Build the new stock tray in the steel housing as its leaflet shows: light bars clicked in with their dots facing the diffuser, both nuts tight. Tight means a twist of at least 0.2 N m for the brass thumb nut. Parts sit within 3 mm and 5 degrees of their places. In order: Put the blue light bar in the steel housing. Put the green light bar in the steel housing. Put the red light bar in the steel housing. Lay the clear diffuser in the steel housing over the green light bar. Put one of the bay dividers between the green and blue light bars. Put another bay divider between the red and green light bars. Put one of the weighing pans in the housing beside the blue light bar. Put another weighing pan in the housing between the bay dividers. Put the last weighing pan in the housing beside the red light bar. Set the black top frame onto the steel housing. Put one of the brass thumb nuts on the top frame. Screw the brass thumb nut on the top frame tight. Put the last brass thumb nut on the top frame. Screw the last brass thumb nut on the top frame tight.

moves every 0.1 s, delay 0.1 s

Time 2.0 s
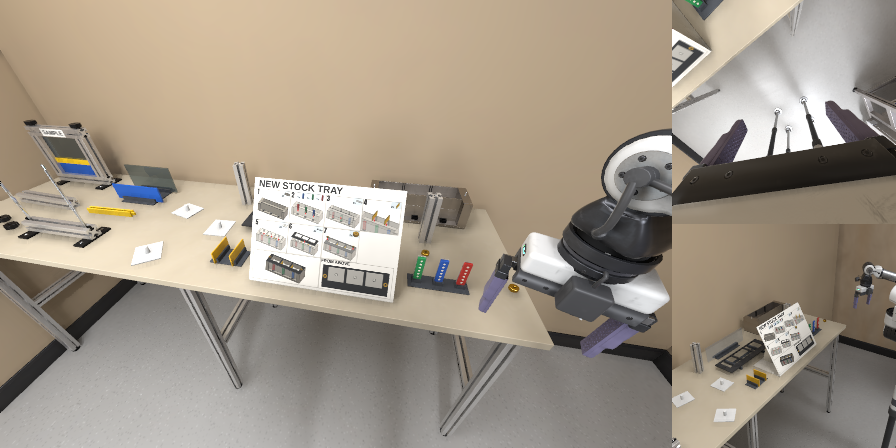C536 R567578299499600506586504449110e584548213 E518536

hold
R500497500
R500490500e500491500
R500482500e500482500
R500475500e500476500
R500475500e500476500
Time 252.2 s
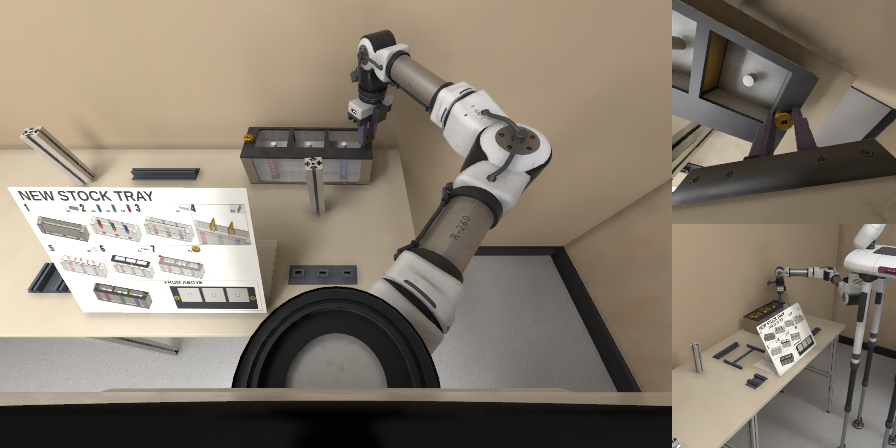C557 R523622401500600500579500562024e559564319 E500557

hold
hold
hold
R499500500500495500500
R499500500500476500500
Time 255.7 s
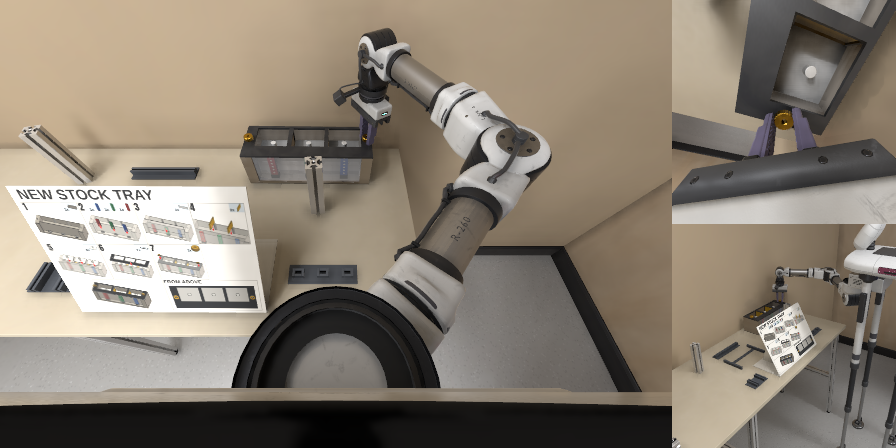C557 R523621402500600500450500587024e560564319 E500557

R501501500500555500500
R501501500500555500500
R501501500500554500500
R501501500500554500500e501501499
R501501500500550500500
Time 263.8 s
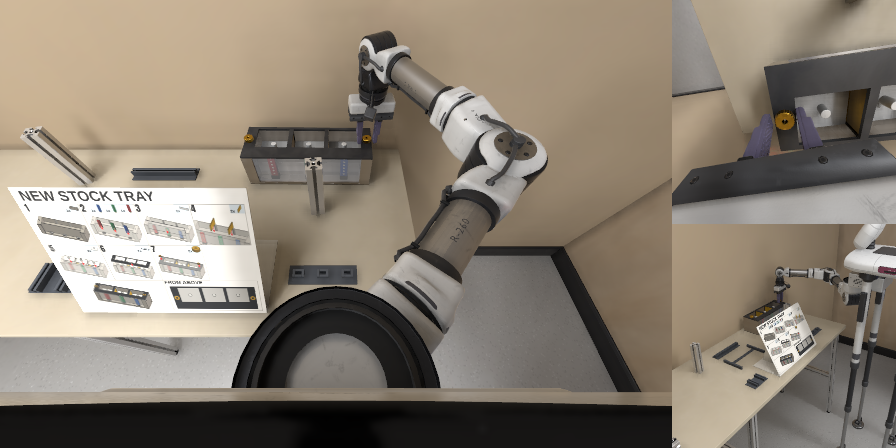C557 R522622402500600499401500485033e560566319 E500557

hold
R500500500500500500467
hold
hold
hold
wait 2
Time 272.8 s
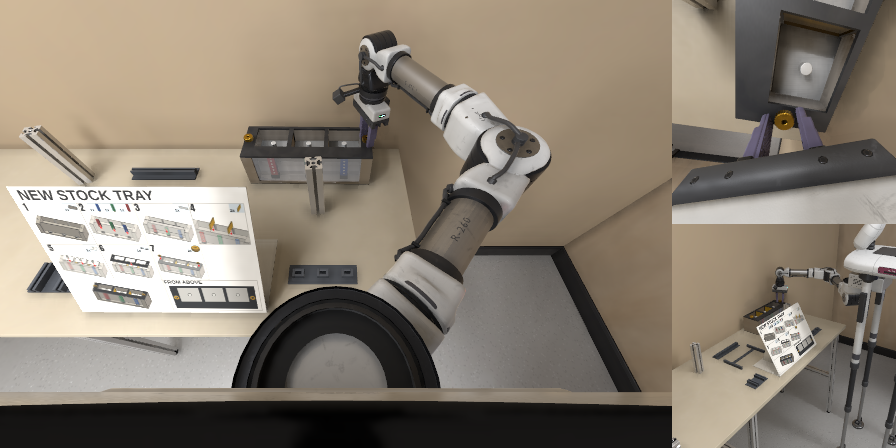C557 R523622401499600500461500592033e560565318 E500557

hold
hold
hold
hold
R500500500500506500500
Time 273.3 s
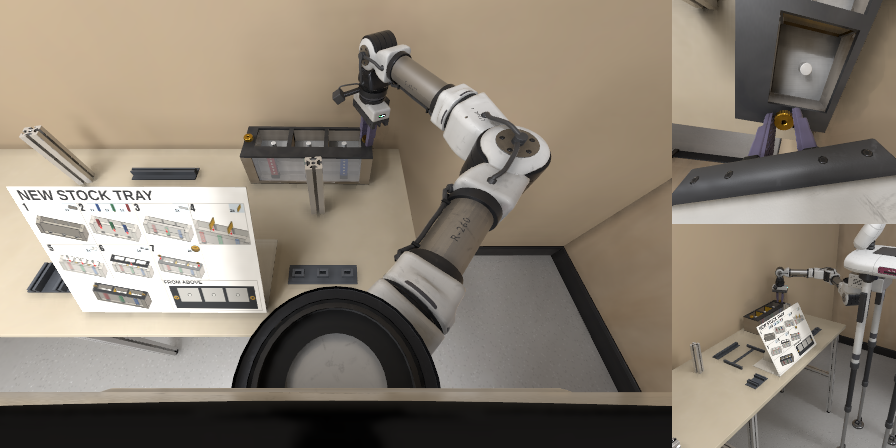C557 R523622402499600500461500592024e560565318 E500557

R500500500500514500500
R500500500500519500500
R500500500500520500500
R500500500500520500500
R500500500500521500500
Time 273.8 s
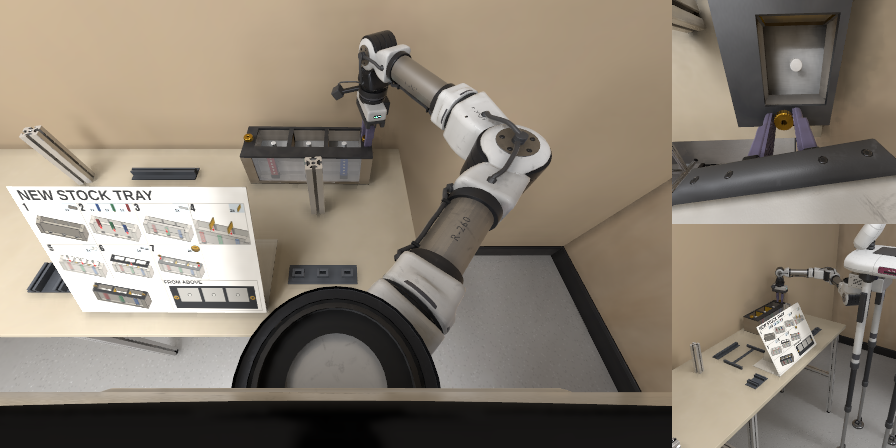C557 R523622402499600500485500599025e560564318 E500557

R500500500500521500500
R500500500500519500500
R500500500500513500500
R500500500500507500500
hold
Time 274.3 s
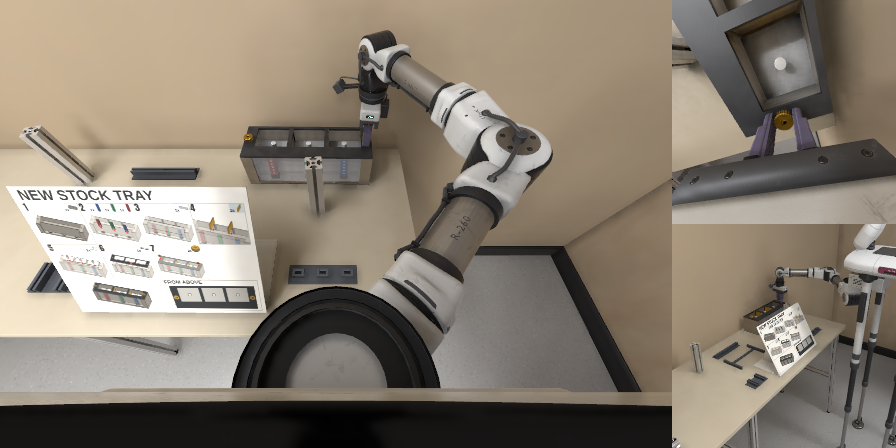C557 R523622401499600500512500599024e560564318 E500557

hold
R500500500500501500516
hold
hold
hold
hold
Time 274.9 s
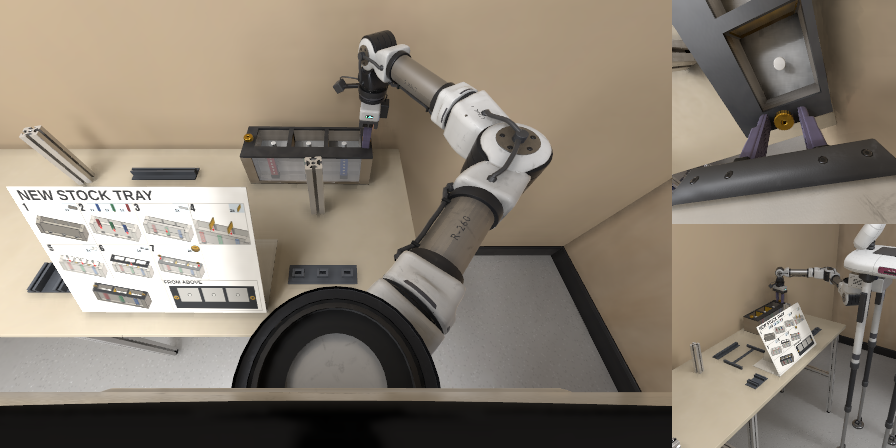C557 R523622401499600500515500599040e560564319 E500557

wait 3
R500484499
R500468498501500500500
R500456491505500500500
R500455483509500500500
R501455476512500500500
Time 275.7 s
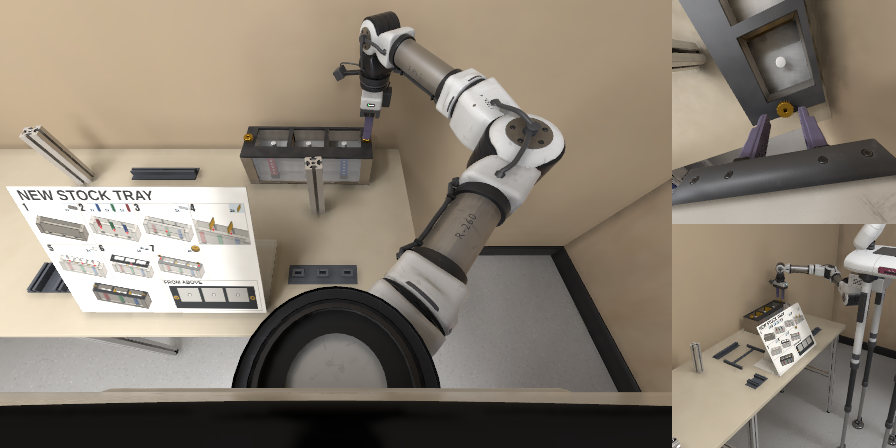C557 R523612400499600503515497599040e561558316 E500557

R500459474513500500500e526483465
R500467477512500500500e521489470
R499477484509500500500
R500488492
R500496497501500500500
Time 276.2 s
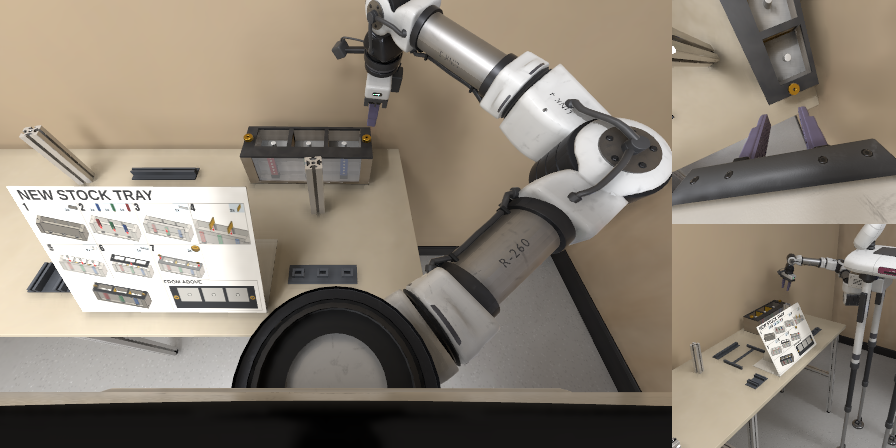C557 R523593389500597523515477596040e572550301 E500557

hold
hold
hold
hold
hold
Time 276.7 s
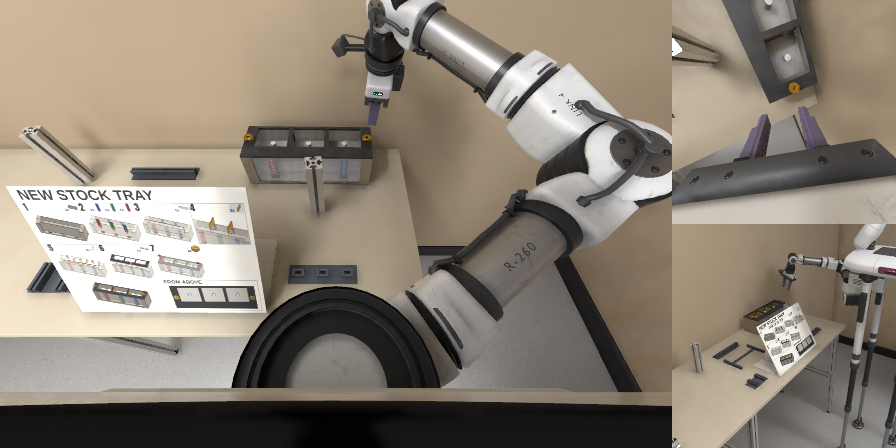C557 R523592388500597524515476596040e573550300 E500557

hold
hold
hold
hold
hold
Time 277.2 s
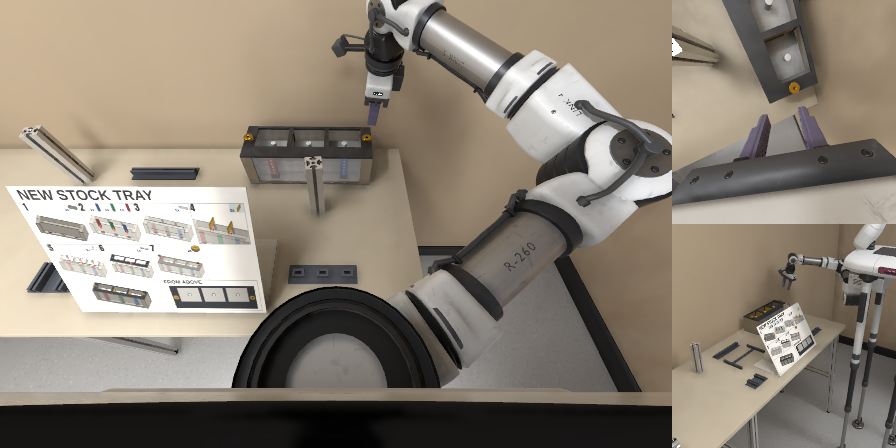C557 R523592388500597524515476596040e573550300 E500557

done
